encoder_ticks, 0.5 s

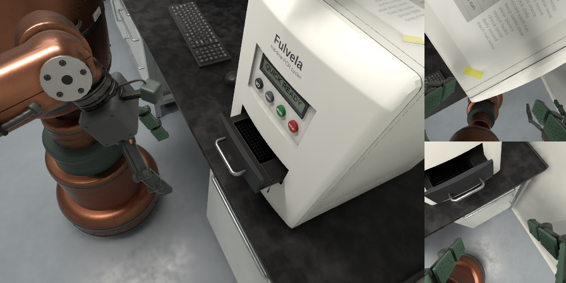R joints 58 78 -42 119 -102 79 -155, 528 -249 1037, 41 11 -91, 47 -88 11, 120. L joints 118 29 -63 54 105 -115 57, 644 21 1319, 0 0 -100, 0 -100 0, 138. Torso joints 406. Camera 692 -489 1497, -16 56 -81, 94 34 5
2711,2937,1574,3406,893,2950,283,120,3385,2373,1330,2664,3245,738,2699,138,406

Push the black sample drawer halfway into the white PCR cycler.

2712,2937,1574,3407,893,2952,284,138,3385,2373,1330,2664,3245,738,2698,138,406
